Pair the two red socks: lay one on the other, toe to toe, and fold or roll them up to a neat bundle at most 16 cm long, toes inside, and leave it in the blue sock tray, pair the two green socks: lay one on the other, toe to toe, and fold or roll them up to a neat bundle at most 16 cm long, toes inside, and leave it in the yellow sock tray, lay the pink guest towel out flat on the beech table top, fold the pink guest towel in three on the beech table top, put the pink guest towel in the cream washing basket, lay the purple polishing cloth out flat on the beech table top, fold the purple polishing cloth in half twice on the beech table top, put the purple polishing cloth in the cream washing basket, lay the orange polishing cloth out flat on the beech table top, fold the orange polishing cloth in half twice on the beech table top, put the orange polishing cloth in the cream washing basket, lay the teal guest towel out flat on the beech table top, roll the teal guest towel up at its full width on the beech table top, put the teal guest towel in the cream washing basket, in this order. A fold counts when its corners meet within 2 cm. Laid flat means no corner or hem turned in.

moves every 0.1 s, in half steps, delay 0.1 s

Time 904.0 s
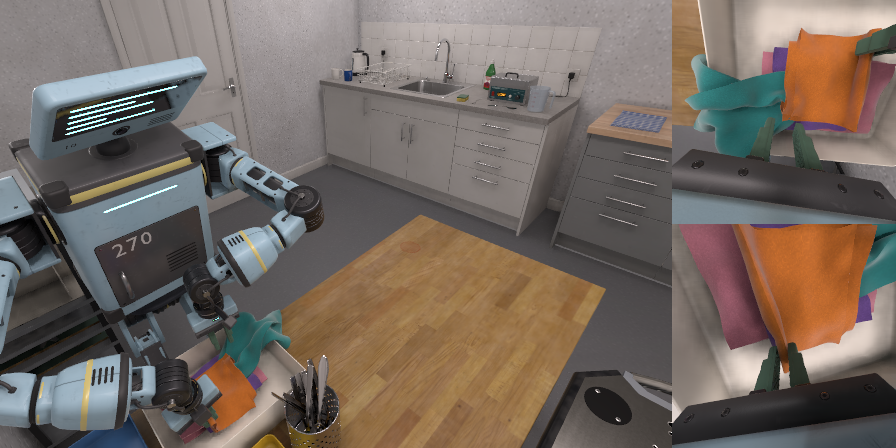C532 R416711369508597521570479568013e345626335 L418693410503600503419504442026e476617453

L508496507500508500505
L515492513499516502500
L521490519499518502500
L523490520500518500500
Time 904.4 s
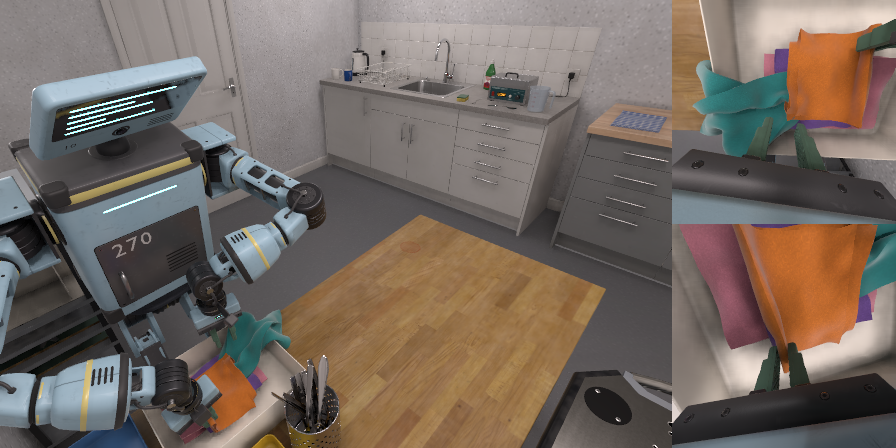C532 R416711369508597521570479568013e345626335 L419692412502600502415503447031e477616455

L526490522500518500500
L529490526502520501505e521478531
L531490530501520503500
L532490532499518502503
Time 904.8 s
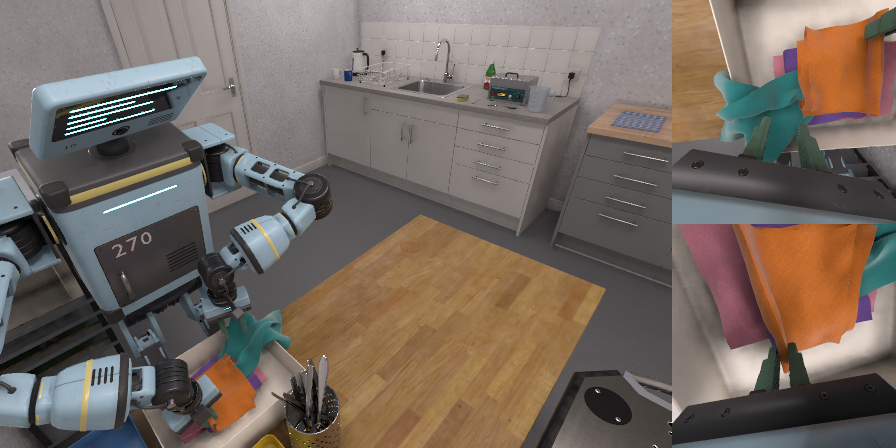C532 R416711369508597521570479568013e345626335 L426690417502600502408503461036e482613461

L537492533500518500500
L538492531500518500500
L538492531500518500500
L538494531500518500505
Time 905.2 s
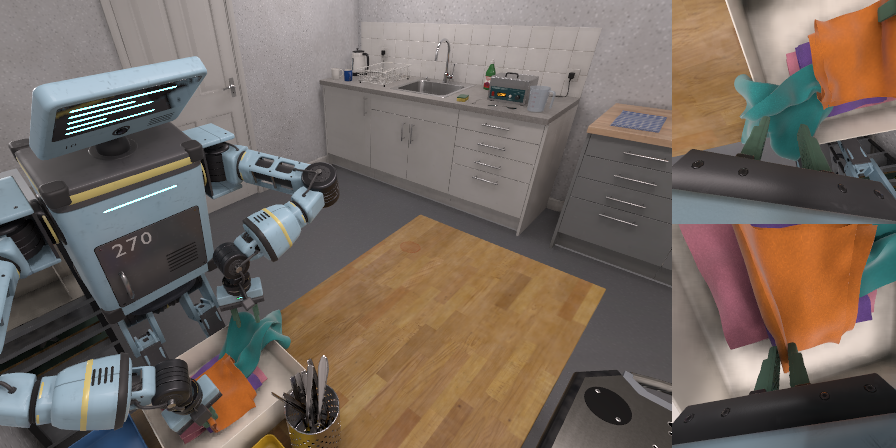C532 R416711369508597521570479568013e345626335 L434688424502600501404502474039e487609471

L538498531500518500500
L538500531499518502500e514484547
L535502527501518503500
L533506526502520501505
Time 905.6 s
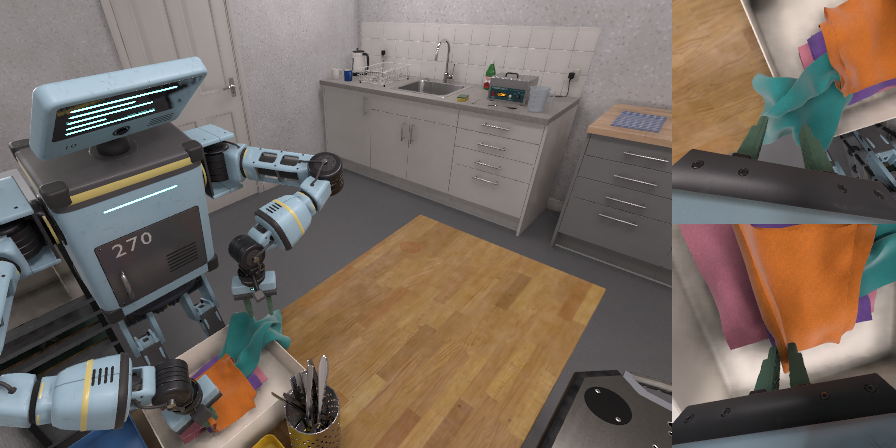C532 R416711369508597521570479568013e345626335 L442687431501600500401501487044e490606482

L530510524500520500500
L525512521500518500503
L519516515500518500500
L511520509500516500500
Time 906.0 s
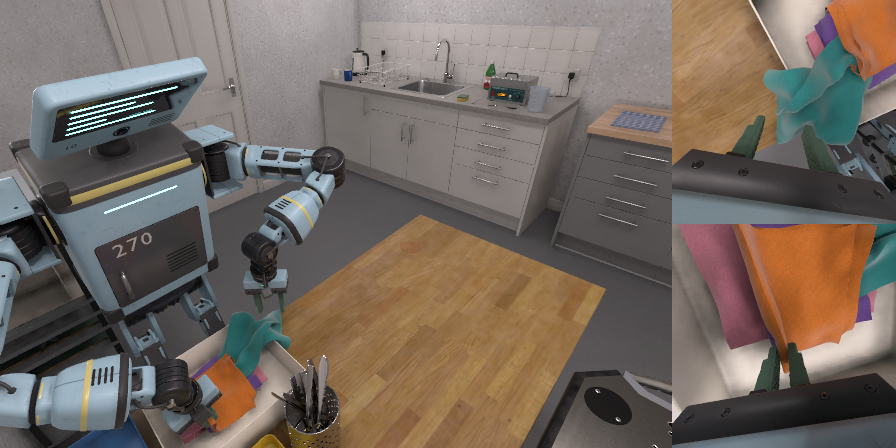C532 R416711369508597521570479568013e345626335 L447689435500600501400500500052e492606490

L505514503500510500500
L502504501500504500500
hold
hold
L502516501500500500496
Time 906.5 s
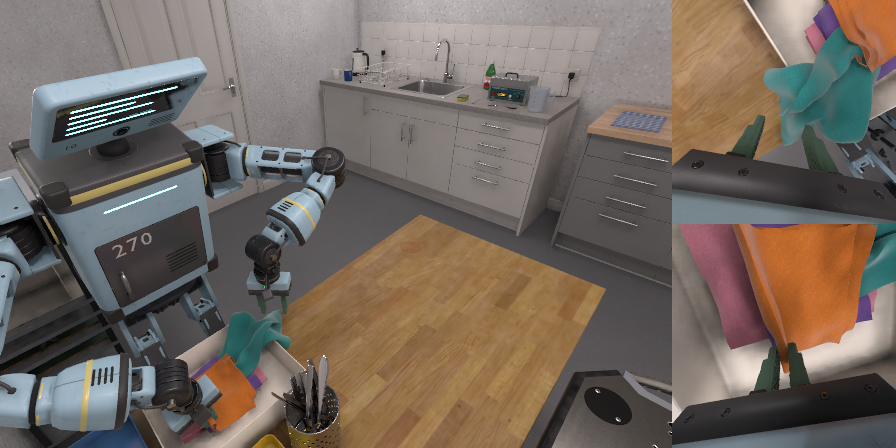C532 R416711369508597521570479568013e345626335 L449692436500600501400500508052e492607492

L503534502
L505544503500500500495
L504544500
L503544502
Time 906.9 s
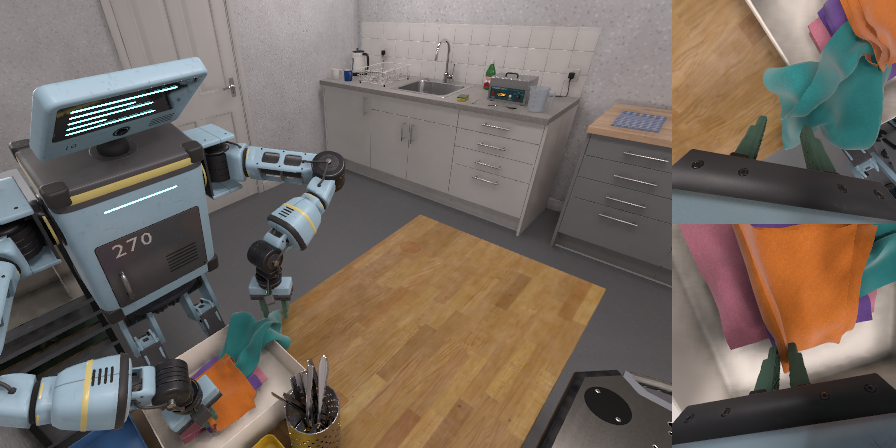C532 R416711369508597521570479568013e345626335 L450698437500600501400500508047e492610492

L502540501e495518493
L501532498
L501522498
L500512500500500500503
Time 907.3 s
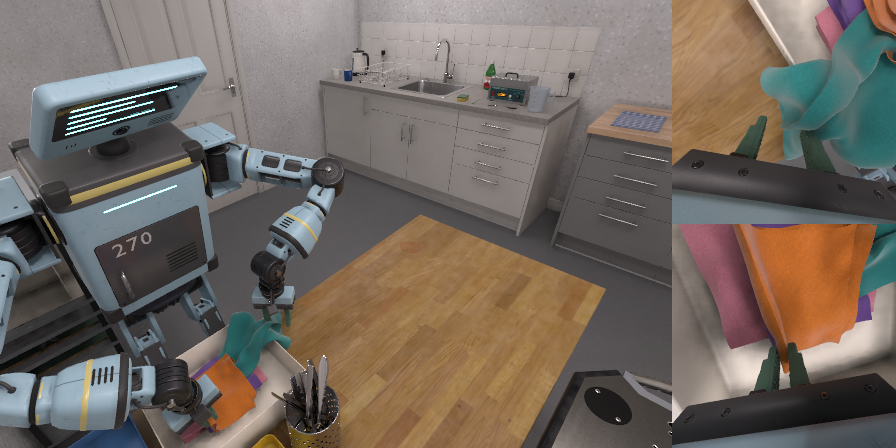C532 R416711369508597521570479568013e345626335 L450706437500600501400500508047e491614490

L500504500500500500503
L500500500500500500496
hold
L500500500500500500495
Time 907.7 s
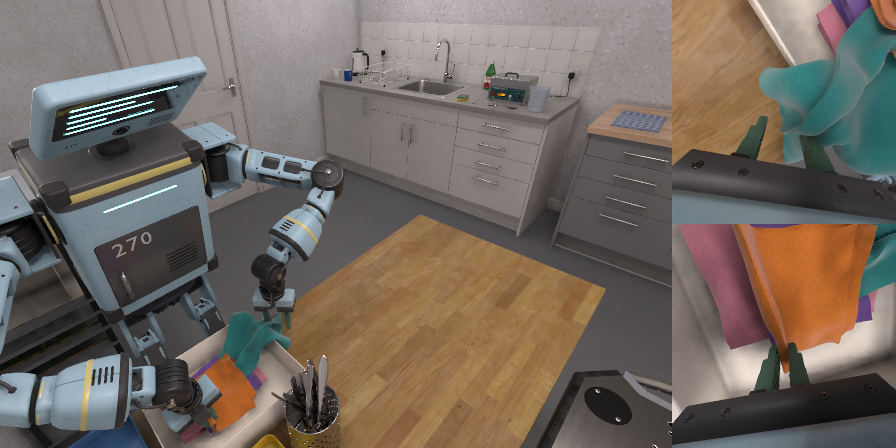C532 R416711369508597521570479568013e345626335 L450708437500600501400500508046e491615490

hold
L500500500500500500495
hold
L500500500500500500496
